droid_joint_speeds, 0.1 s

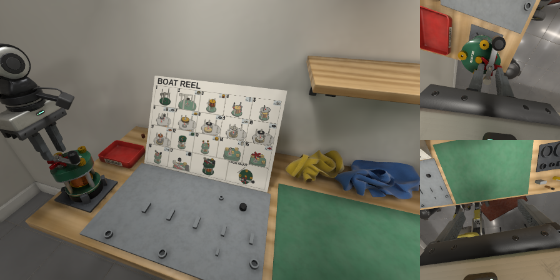R joints 131 64 -98 100 -66 115 -140, 370 -330 362, 0 0 -100, 0 -100 0, 110. L joints 113 78 -111 89 95 -92 -80, 416 474 172, 0 0 -100, -100 1 0, 25. Torso joints 418. Base. Head 13 36. Camera 126 20 481, 79 18 -58, 23 -97 0

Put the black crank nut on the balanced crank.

[-0.01, 0.00, 0.00, 0.00, 0.00, -0.01, 0.00, 0.00, 0.39, -0.24, -0.13, 0.25, 0.22, -0.19, 0.43, 0.77, 0.003, 0.000, 0.000, 0.00, 0.00, 0.00]
